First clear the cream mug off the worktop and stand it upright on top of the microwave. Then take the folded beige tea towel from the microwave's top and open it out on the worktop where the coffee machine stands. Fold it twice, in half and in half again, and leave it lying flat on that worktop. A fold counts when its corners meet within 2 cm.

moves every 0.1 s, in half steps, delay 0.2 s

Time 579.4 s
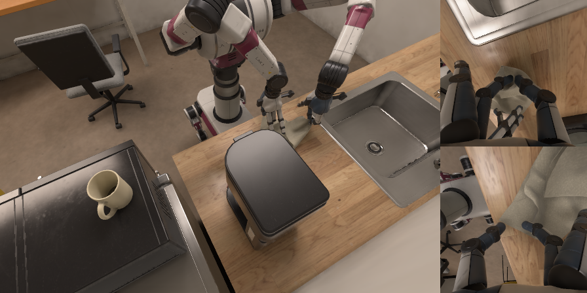C559 R545696402499600502536502407028t500477645i523603629m500522646r477600631e492577400 L586684389500600500510500401000t500510646i523416643m500492648r477416643e615595456

R499514501
R499506501
hold
Rm500500501
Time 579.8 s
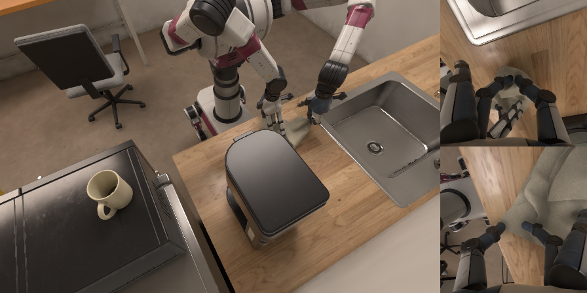C559 R545699402500600501536501407027t500477645i523603629m500522646r477600631e495579400 L586684389500600500510500401000t500510646i523416643m500492648r477416643e615595456

Rt500504500m500498501r500503498
Rt500505500m500497501
Rm500497501
Rt500505500m500497501
Rt500504500m500497501
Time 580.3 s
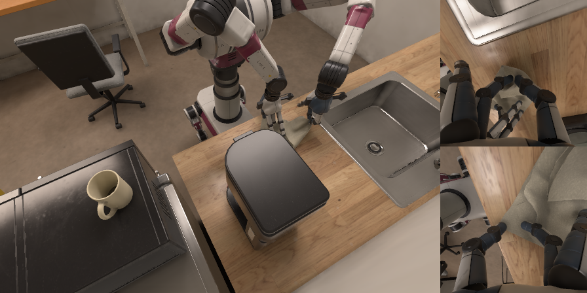C559 R545699402500600501536501407022t500480645i523603629m500520646r477602630e495579400 L586685389500600500510500401000t500510646i523416643m500492648r477416643e615595456

Rt500504500m500497501
Rt500504501m500497501
Rt500504501m500497501
Rt500504500m500497501
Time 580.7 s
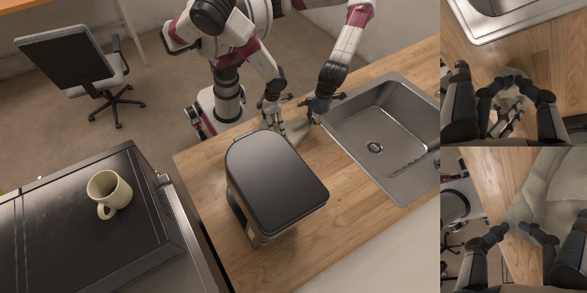C559 R545699402500600501536501407014t500484645i523603629m500516646r477603629e495579400 L586685389500600500510500401000t500510646i523416643m500492648r477416643e615595456

Rt500505500m500496501
Rt500505500m500496501
Rt500505500m500496500
Rt500505500m500496500
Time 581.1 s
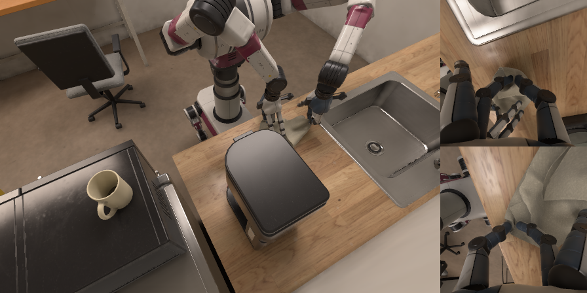C559 R545699402500600501536501407005t500488645i523603629m500511646r477603629e495579400 L586685389500600500510500401000t500510646i523416643m500492648r477416643e615595456

Rt500505500m500496500
Rt500505500
Rt500504498m500495498r500499501
Rt500510495i500497503m500485493r500495504
Rt500516492i500494505m500477488r500494505
R499502499t500517491i500493505m500476487r500494505
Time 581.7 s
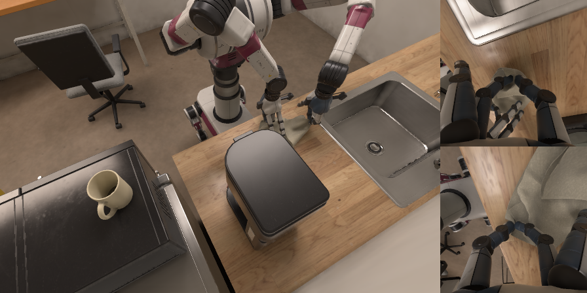C559 R545699402500600502536501407000t500493646i523603629m500509647r477602629e495579400 L586684389500600500510500401000t500510646i523416643m500492648r477416643e615595456

R495482494i500494505r500494505
R492458491i500494505r500494505
R489442491t500514493i500493505m500480489r500493505
R489444491m500479489r500493504
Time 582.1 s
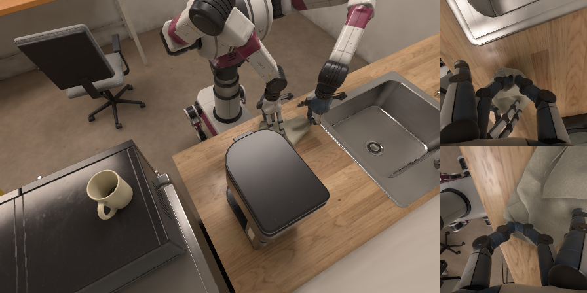C559 R544698401500600502536502407000t500495644i523596635m500505645r477596635e494578400 L586685389500600500510500401000t500510646i523416643m500492648r477416643e615595456

R493466493i500496503r500495503
Ri500495503r500494503
Ri500495503r500493504
Ri500498501
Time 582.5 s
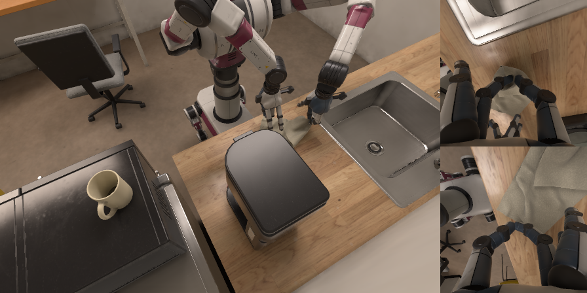C559 R542687399500600501536501407000t500495644i523589640m500507646r477588640e486573401 L586684389500600500510500401000t500510646i523416643m500492648r477416643e615595456

Rt500511494i500496502m500482491r500493504
Rt500505497i500493504m500492496r500493503
R500502500500502500500t500501499i500494503m500497499
R501508501500514500500t500495500i500502499m500503500r500503498
